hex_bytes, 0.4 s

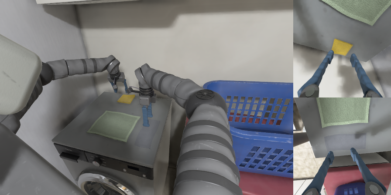R -17 505 589, 0 100 -1, 25 1 97, 60. L -201 492 894, 4 91 42, -99 -1 10, 61. Camera 620, -2 53 85, 100 5 0

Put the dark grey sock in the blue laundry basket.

84688CAD48037F485C83D84D7F7B657F87CF80382B
